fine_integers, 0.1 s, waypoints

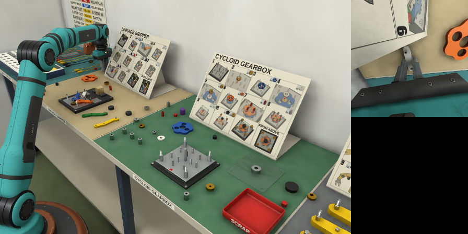R 932 202 867, 0 -1 -100, -98 22 0, 15. Base. Camera -370 -927 1498, 77 39 -50, 45 -89 0
93186,20209,86747,19635,-24482,60,1486,0,0,0

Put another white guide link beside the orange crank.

93185,20210,89458,19732,-24483,63,0,0,0,0
